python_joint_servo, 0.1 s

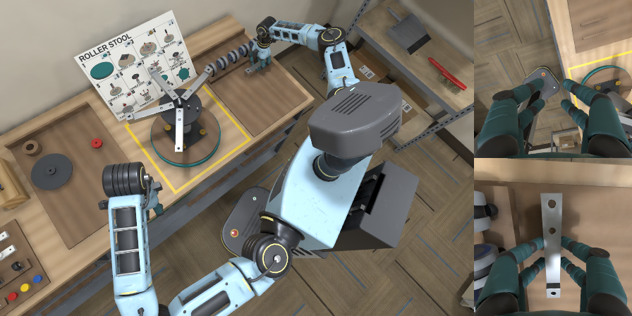R joints 73 68 -100 60 -82 64 8, 460 -553 826, 0 0 -100, -96 29 0, 17, tips 18 -17 130, 19 16 131, -19 16 131, -19 -17 131. L joints 105 68 -82 117 -75 106 15, 397 268 1127, 0 -1 -100, 80 -60 0, 26, tips 18 21 131, 19 -21 131, -19 -21 131, -19 21 131. Torso joints 731. Base. Camera 177 303 1861, 11 -34 -93, -86 -51 9
right.servo_j([1.275, 1.192, -1.751, 1.055, -1.438, 1.121, 0.142])
right.gripper.move(0.017)
right.move_thumb(0.018, -0.017, 0.130)
right.move_index(0.019, 0.016, 0.131)
right.move_middle(-0.019, 0.016, 0.131)
right.move_ring(-0.019, -0.017, 0.131)
left.servo_j([1.825, 1.193, -1.429, 2.049, -1.302, 1.851, 0.257])
left.gripper.move(0.026)
left.move_thumb(0.018, 0.021, 0.131)
left.move_index(0.019, -0.021, 0.131)
left.move_middle(-0.019, -0.021, 0.131)
left.move_ring(-0.019, 0.021, 0.131)
torso.move(0.731)
base.move(0.000, 0.000, 0.000)

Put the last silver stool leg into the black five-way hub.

right.servo_j([1.365, 1.329, -1.738, 1.427, -1.562, 1.202, 0.129])
right.gripper.move(0.003)
right.move_thumb(0.018, 0.001, 0.121)
right.move_index(0.019, -0.013, 0.115)
right.move_middle(-0.019, -0.014, 0.114)
right.move_ring(-0.019, 0.013, 0.113)
left.servo_j([1.825, 1.195, -1.429, 2.050, -1.303, 1.851, 0.256])
left.move_index(0.019, -0.021, 0.130)
left.move_middle(-0.019, -0.021, 0.130)
left.move_ring(-0.019, 0.020, 0.130)
